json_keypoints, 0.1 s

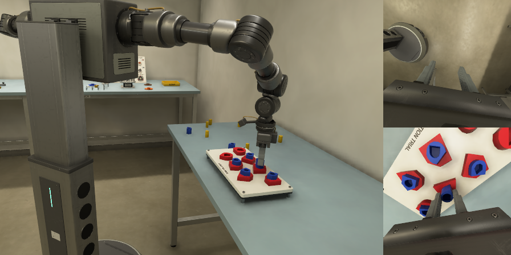R 198 -673 930, 0 0 -100, 98 19 0, 28. L 344 479 1005, 0 0 -100, 84 54 0, 56. Base. Camera -783 -839 1357, 86 40 -31, 43 -90 4
{"right": {"points": [197.7, -672.2, 1050.0, 174.6, -677.1, 929.9, 221.3, -668.2, 930.0]}, "left": {"points": [344.7, 479.1, 1125.2, 376.3, 499.9, 1005.1, 312.4, 459.1, 1005.2]}, "base": [0.0, 0.0, 0.000]}

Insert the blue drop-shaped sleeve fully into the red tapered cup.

{"right": {"points": [197.8, -672.1, 1044.8, 176.6, -676.7, 924.8, 219.7, -668.5, 924.9]}, "left": {"points": [344.8, 479.3, 1125.0, 376.3, 500.1, 1005.0, 312.5, 459.3, 1005.1]}}
